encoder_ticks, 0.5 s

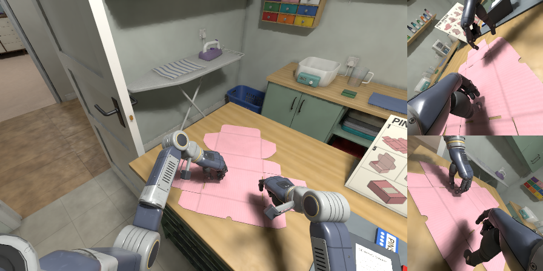R joints 12 15 -20 106 18 -77 -16, 500 -99 916, 11 6 -99, 87 48 13, 46, tips 15 5 121, 15 88 122, 6 44 74, -10 40 66, -21 39 59. L joints 3 36 -3 68 41 -85 -72, 574 88 885, 13 -8 -99, -28 95 -11, 13, tips 15 -33 124, 21 -60 126, 4 -61 125, -12 -61 122, -28 -63 109. Torso joints 619. Base. Head 14 40. Camera 116 21 1489, 74 18 -65, 24 -97 0
2181,2216,1817,3249,2258,1175,1867,46,15,5,121,15,88,122,6,44,74,-10,40,66,-21,39,59,2077,2463,2016,2822,2519,1079,1234,13,15,-33,124,21,-60,126,4,-61,125,-12,-61,122,-28,-63,109,619,0,0,2048,2207,2506

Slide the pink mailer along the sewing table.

2272,2345,1863,3098,2505,1080,1570,57,15,-1,124,15,95,125,6,44,74,-10,40,67,-21,39,59,2096,2354,2040,2951,2560,1110,1193,13,15,-33,124,21,-60,126,3,-61,125,-12,-61,122,-28,-63,110,619,0,0,2048,2207,2506
